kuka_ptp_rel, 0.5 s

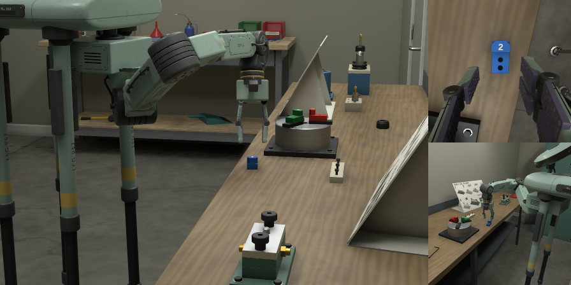R joints 46 115 -70 132 114 -101 -26, 535 93 79, 12 -24 -96, -90 -43 -1, 50. Torso joints 617. Base. Camera 1251 -1548 492, -44 87 -23, 89 45 -1

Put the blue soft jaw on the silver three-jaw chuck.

PTP_REL {A1 0.47, A2 -1.42, A3 -2.47, A4 1.54, A5 -2.51, A6 1.04, A7 0.62}
